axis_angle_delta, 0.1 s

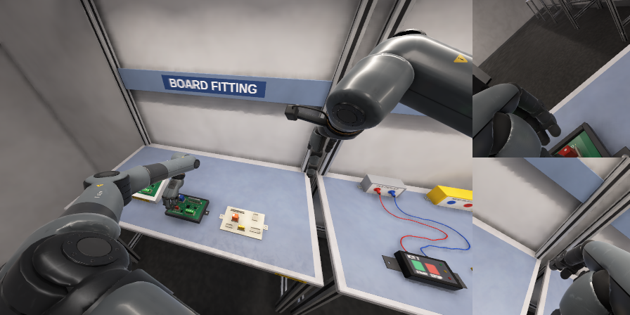R 506 -8 480, 0 0 -100, 100 0 0, 96, tips 17 -13 122, 29 106 123, 6 107 125, -18 107 121. L 410 518 73, -8 -3 -100, 99 15 -8, 21, tips 17 -28 124, 25 -66 125, 6 -65 124, -13 -40 64. Base. Camera 128 37 745, 70 33 -63, 43 -90 0

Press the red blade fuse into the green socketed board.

right position: 0.0 0.0 0.0
left position: 0.0 0.0 3.7; rotation: -0.62 0.77 0.18 0.2; gripper: 4.7; thumb: 0.0 1.5 0.0; index: 0.2 -1.5 0.0; middle: 0.0 -1.5 0.0; ring: 0.0 -0.1 0.2
base: 0.0 0.0 0.0
